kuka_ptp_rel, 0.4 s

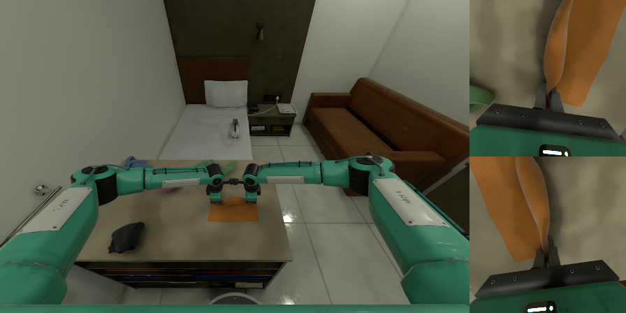R joints 75 23 -107 88 75 -67 -20, 570 -74 822, 0 0 -100, 100 0 0, 5. L joints 70 25 -100 88 71 -72 -22, 570 85 822, 0 0 -100, -100 1 0, 8. Torso joints 725. Base. Head 0 42. Camera 140 0 1522, 74 0 -67, 0 -100 0

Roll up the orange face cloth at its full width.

R: PTP_REL {A1 1.30, A2 2.07, A3 -4.62, A4 10.35, A5 -19.61, A6 3.21, A7 16.66}
R: GRIP(0.0)
L: PTP_REL {A1 0.50, A2 2.94, A3 -4.29, A4 10.77, A5 -18.87, A6 3.60, A7 15.18}
L: GRIP(4.2)
SET_torso({t1 -1.6})
